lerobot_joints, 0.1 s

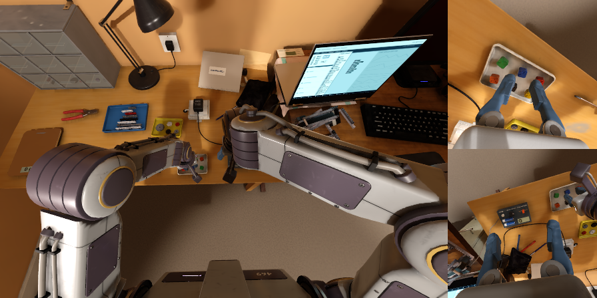R joints 147 -1 47 98 38 -51 11, 366 -38 875, 0 0 -100, 0 100 0, 72. L joints 129 -10 11 104 3 -24 31, 388 132 689, 0 0 -100, -30 95 0, 23. Torso joints 455. Base. Camera 216 -1 1312, 36 -1 -93, -2 -100 0
{"right_j1.pos": 147.2, "right_j2.pos": -0.9, "right_j3.pos": 47.0, "right_j4.pos": 98.2, "right_j5.pos": 38.1, "right_j6.pos": -51.1, "right_j7.pos": 10.9, "right_grip.pos": 100, "left_j1.pos": 128.5, "left_j2.pos": -9.7, "left_j3.pos": 11.3, "left_j4.pos": 103.9, "left_j5.pos": 3.3, "left_j6.pos": -24.0, "left_j7.pos": 30.6, "left_grip.pos": 31, "t1.pos": 455.0, "forward.pos": 0.0, "left.pos": 0.0, "turn_left.pos": 0.0}

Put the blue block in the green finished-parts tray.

{"right_j1.pos": 147.2, "right_j2.pos": -0.9, "right_j3.pos": 47.0, "right_j4.pos": 98.2, "right_j5.pos": 38.1, "right_j6.pos": -51.1, "right_j7.pos": 10.9, "right_grip.pos": 100, "left_j1.pos": 127.2, "left_j2.pos": -9.2, "left_j3.pos": 11.1, "left_j4.pos": 103.5, "left_j5.pos": 3.3, "left_j6.pos": -23.0, "left_j7.pos": 31.1, "left_grip.pos": 31, "t1.pos": 455.0, "forward.pos": 0.0, "left.pos": 0.0, "turn_left.pos": 0.0}
